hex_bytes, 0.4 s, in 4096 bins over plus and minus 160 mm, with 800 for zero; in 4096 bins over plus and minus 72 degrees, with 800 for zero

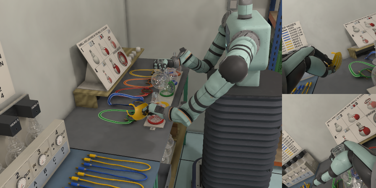R 45 543 1305, -55 10 -83, -83 0 55, 23, tips 13 -9 104, 17 29 61, 5 25 63. L 0 656 1059, -44 68 59, 81 58 -6, 0, tips 12 -34 104, 20 -43 105, 2 -43 104. Base. Camera 1596, -2 47 88, 100 5 0

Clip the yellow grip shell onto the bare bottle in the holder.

9E2A5968C94B8DE7B0B4A800800800800800800800800800CA26BB78D74DA7171DFFF8008008008008008007FF7E3810800800800
